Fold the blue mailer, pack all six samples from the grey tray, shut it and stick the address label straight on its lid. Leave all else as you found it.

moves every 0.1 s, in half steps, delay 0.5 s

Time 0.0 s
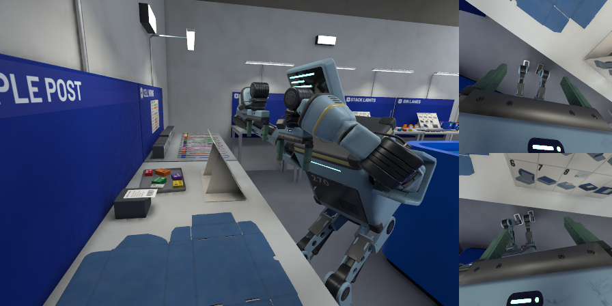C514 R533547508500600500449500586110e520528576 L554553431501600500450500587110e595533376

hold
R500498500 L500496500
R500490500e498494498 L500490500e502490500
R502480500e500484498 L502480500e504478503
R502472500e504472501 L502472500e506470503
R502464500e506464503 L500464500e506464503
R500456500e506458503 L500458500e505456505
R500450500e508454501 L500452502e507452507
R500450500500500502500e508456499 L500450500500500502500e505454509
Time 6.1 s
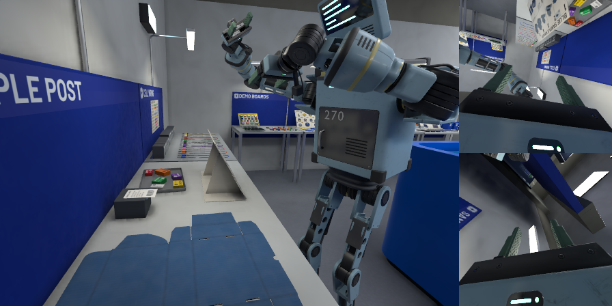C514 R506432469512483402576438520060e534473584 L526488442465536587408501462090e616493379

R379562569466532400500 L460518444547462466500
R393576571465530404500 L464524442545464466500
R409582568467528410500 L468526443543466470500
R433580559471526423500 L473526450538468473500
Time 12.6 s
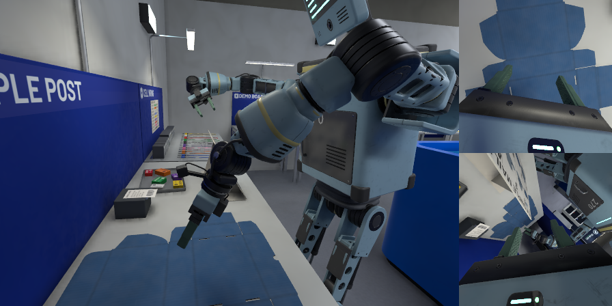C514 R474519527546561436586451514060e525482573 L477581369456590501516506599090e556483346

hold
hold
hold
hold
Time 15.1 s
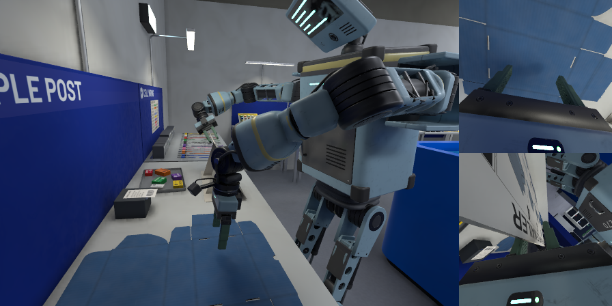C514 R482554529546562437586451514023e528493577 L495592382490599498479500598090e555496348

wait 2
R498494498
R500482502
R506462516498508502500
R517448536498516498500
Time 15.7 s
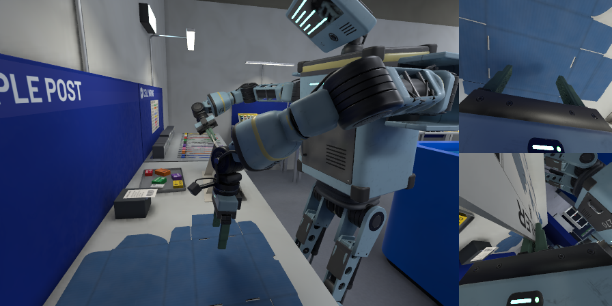C514 R483554529547561437585449514003e528493577 L495591382490599498479500598090e555496348

R528462559498526498500
R532484577498536498500
R532498587498540498500
R528500589498540498500
R524500591498542498500
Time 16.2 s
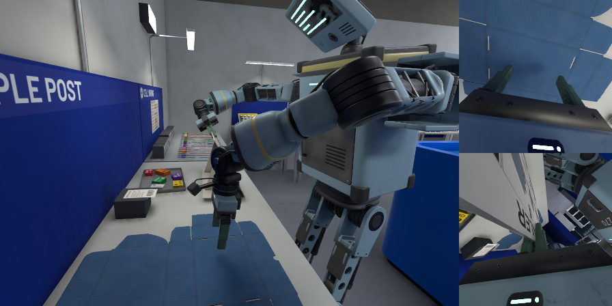C514 R484547533542562434586450509003e535492582 L495591382490599498479500598090e555496348

R523500593500544498500e583520524
R519500594500544500500e575524518
R515500596498544500500
R509498596496546500500
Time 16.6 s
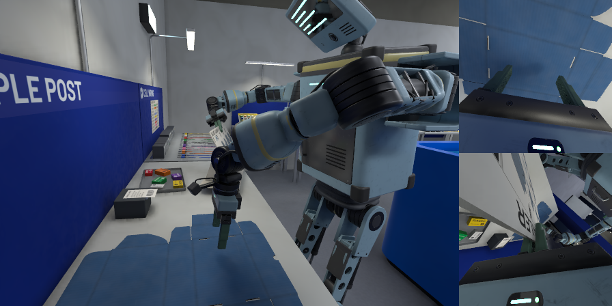C514 R490545551521561424585451484003e555495593 L495591382490599498479500598090e555496348

R505502598498546498500
R499498596500546498500
R497498596500546498500e526508501
R493500594498546500500e520510499
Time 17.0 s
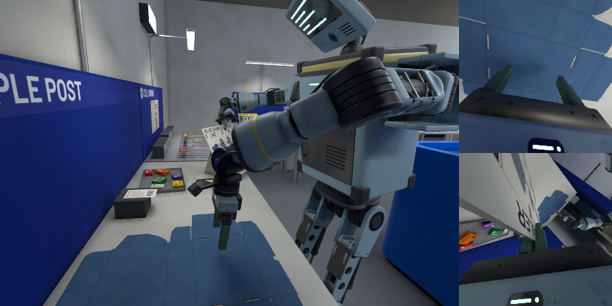C514 R494545569498562421577451460003e568499596 L495591382490599498479500598090e555496348

R486500592498546500500e510508500
R480498591498546500500
R474502587498544500500
R476522571500536500500
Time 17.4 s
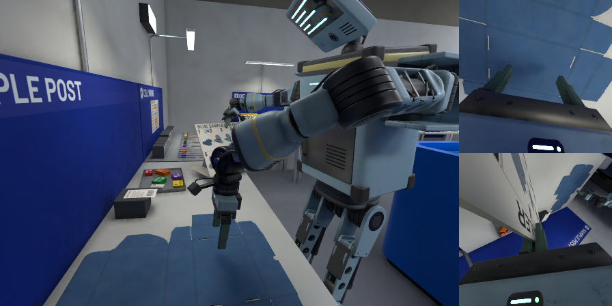C514 R494545590471562427558450435003e579500598 L495591382490599498479500598090e555496348

R481540549500524498500
R491536524500512498500
R498524506
R502516500
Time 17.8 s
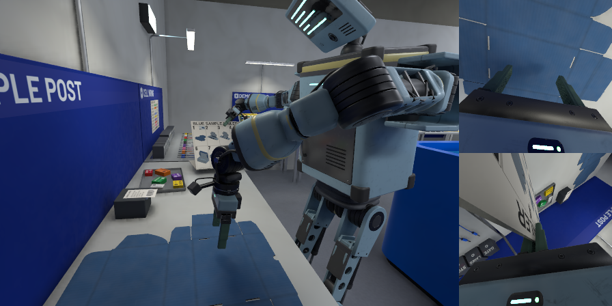C514 R490546613445561443529450418003e581502597 L495591382490599498479500598090e555496348

R502512498
R502510500500500502500
hold
hold
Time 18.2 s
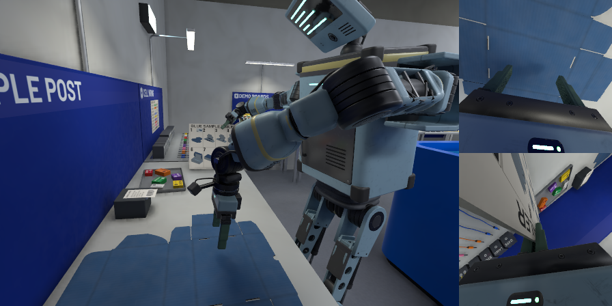C514 R487553620439561450519450415003e578503597 L495592382490599498479500598090e555496348

R502508502500500504537
hold
hold
R502506500
R502506500498500502500
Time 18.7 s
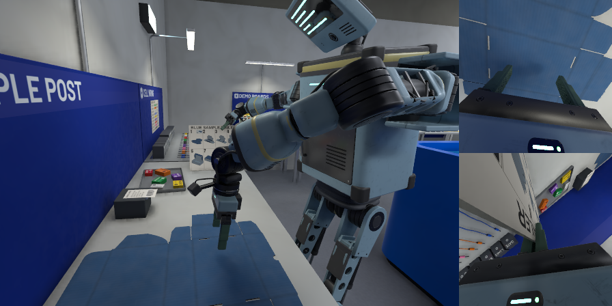C514 R487554620440562450518450415003e577503597 L495592382490599498479500598090e555496348

hold
R498480512
R495432536
R497408530504492502535
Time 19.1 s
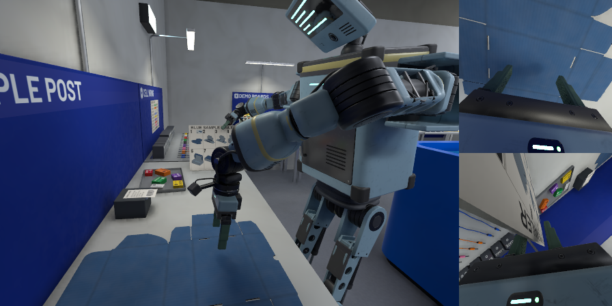C514 R487554620439562450519450415040e577503597 L495592382490599498479500598090e555496348

R504424496512476498500
R513448454522458495500
R522468417530444493500
R531480395534438491500e530492505
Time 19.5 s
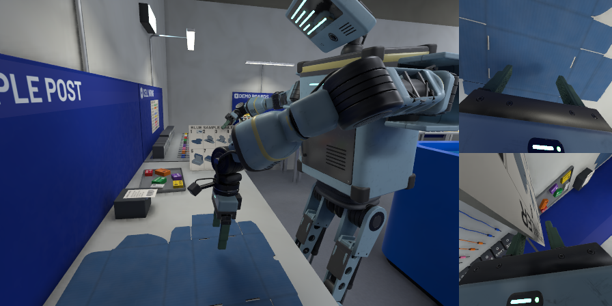C514 R487550622439562450518450416040e574501597 L495592382490599498479500598090e555496348

R533484389536436489500e528494501
R533486385534438489500e518492502
R535492381530442491500e514492502
R535504379528444493500e508494500
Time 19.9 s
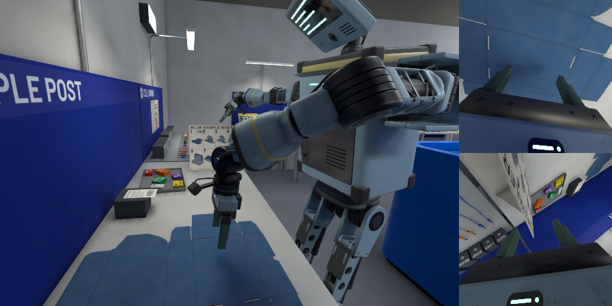C514 R488536618453569446537459416075e574496597 L495592382490599498479500598090e555496348

R533518383528444493500e494494500
R527526395524440499500e488496500
R520526413514434512500e492498500
R518540419508430516500e490502498
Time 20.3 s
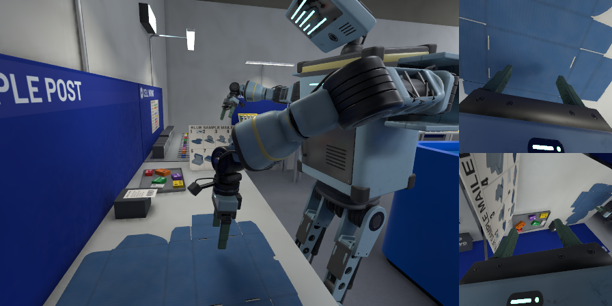C514 R496532594483585451570476433075e579495598 L495591382490599498479500598090e555496348

R519548407506430518500e488504498
R523554395506432518500e482502498
R523558391506434518500e470500497 L500498500
R521560389506436518500
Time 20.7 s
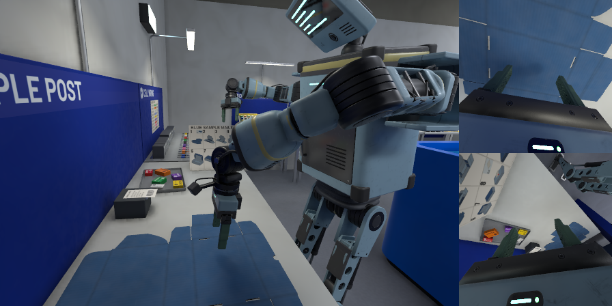C514 R502535573500593464590484460075e579494598 L494591382489599497479500598090e555495348

R521560389506436518500
R523560389506434518500 L494508492
R521560389506434518500 L483524480
R521560389506436518500 L481542480
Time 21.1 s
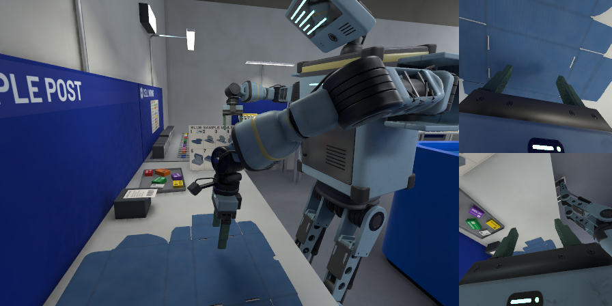C514 R507547550506596473599499517075e574494597 L495591382490599498479500598090e555496348

R521560389506436518500 L490556490
R521558389506436518500e380522433 L498562498
R521558389506434518500e378526415 L500558500
R519558389507434520500 L500548500
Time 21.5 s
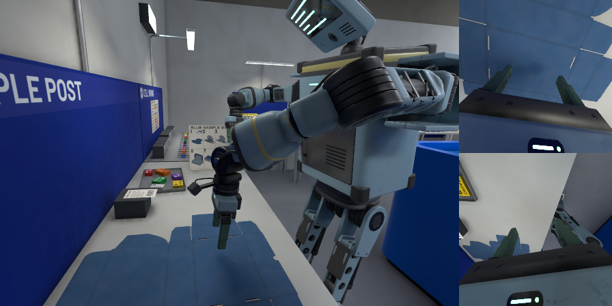C514 R512560526504598480577509563075e557494594 L494593381490599498479500598090e554498348

R519560389509436520500 L500536500
R519560389508436518500 L500526500
R521560387506434518500e424546364 L498516500
R516544414504450514500e451532391 L500510500
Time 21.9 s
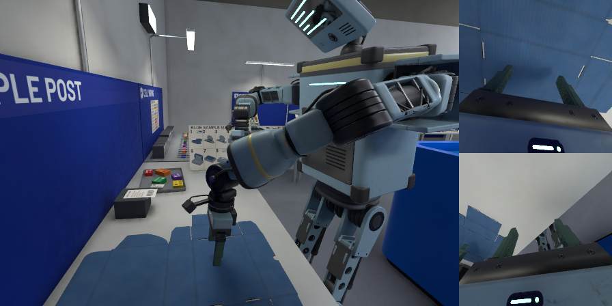C514 R517573502499599486537513592075e531499579 L492605379490599498480500598090e553507352

R507520458502476506500
L502508500500498500500
hold
hold
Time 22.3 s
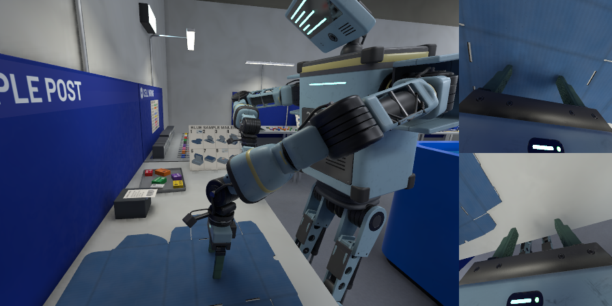C514 R521587477492599489486509599075e511509552 L492612379490599497479500598090e553512354

hold
hold
hold
hold
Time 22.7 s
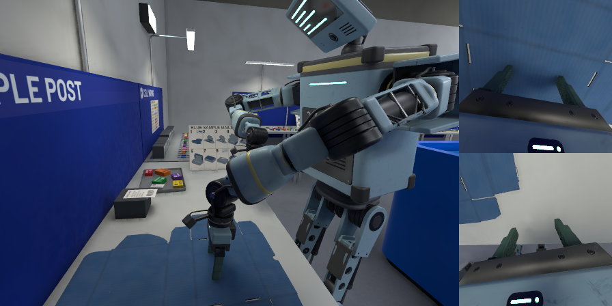C514 R523591469489599489469507595075e508511545 L492612379489599497479500598090e553512354

L506506510
L511506522e494494508
L515506540500496500500
L521506555
L524506559502496498500e496510512
R498500500 L522506557502494498500e498516512
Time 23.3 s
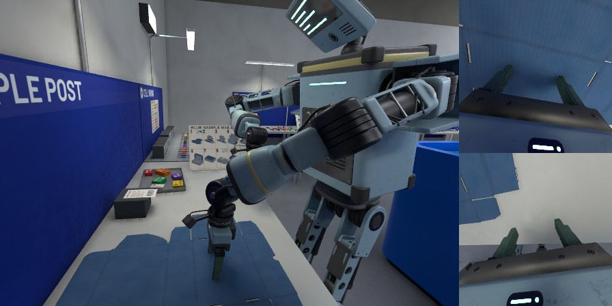C514 R523591469489599489469507595075e508511545 L492612379489599497479500598090e553512354

L522506555500494500500
L522506559500496500500
L522506561502496500500
L522506559502496500500
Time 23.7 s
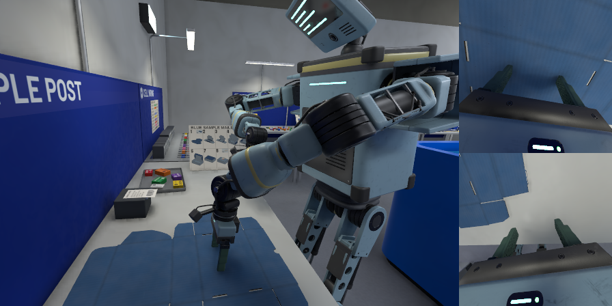C514 R523591469489599489469507595075e508511545 L495612389489599497477500597090e552511357

L522506557500496500500
L522506555502496498500
L517506546502496498500
L513506532
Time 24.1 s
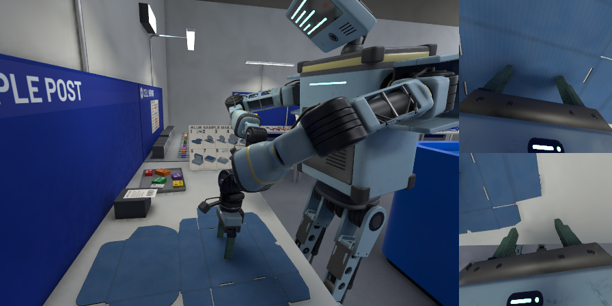C514 R523591469489599489469507595075e508511545 L499612400489599497473500596090e550512360

L506506518e494498510
L504506506e496498506
hold
hold
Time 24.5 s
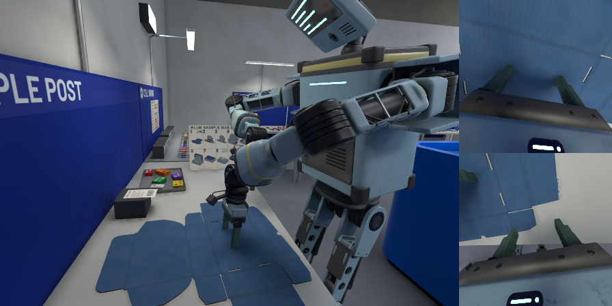C514 R523591469489599489469507595075e508511545 L503612411490599496470501595090e548513365

L504506512
L507506524500498500500
L507506528
L505506524502498500500
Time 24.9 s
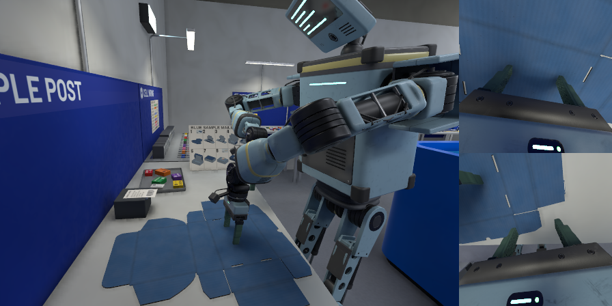C514 R523591469489599489469507595075e508511545 L504612414490599496469500595090e547512367

L504506516
L502504508
L502492502
L506472498
